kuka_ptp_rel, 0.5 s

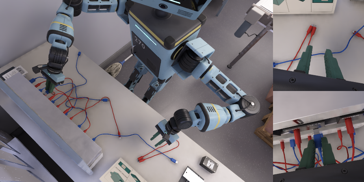R joints 114 22 -109 77 -101 55 -131, 656 -108 175, 50 11 -86, 22 -98 0, 15. L joints 117 101 -112 133 -115 58 -146, 372 435 136, 51 -4 -86, -7 -100 0, 27. Torso joints 489. Base. Camera 685 452 1008, -42 -30 -86, -76 63 15

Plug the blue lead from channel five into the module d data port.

R: PTP_REL {A1 -0.92, A2 -1.92, A3 0.62, A4 -4.42, A5 1.38, A6 -0.16, A7 -2.86}
R: GRIP(0.2)
L: PTP_REL {A1 -0.01, A2 -0.18, A3 -0.04, A4 -0.17, A5 0.04, A6 -0.04, A7 0.02}
SET_base({forward -0.3, left -0.1, turn_left -0.01})
